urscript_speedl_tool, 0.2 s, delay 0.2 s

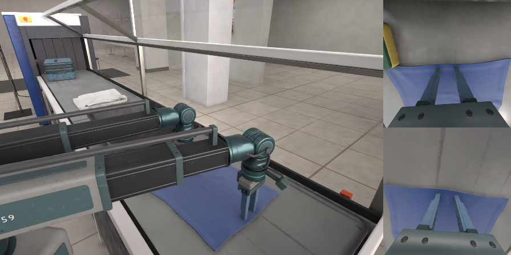R 167 511 487, 0 100 0, -73 0 -68, 34. L -28 511 698, 0 100 0, 73 0 69, 34. Camera 529, 0 42 91, 100 1 0

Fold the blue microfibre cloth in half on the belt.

speedl(in_tool([0.000, 0.000, 0.000, 0.00, 0.00, 0.00]), a=5) # right
rq_move(179) # right
speedl(in_tool([-0.004, -0.001, 0.000, 0.00, 0.00, 0.00]), a=5) # left
rq_move(181) # left
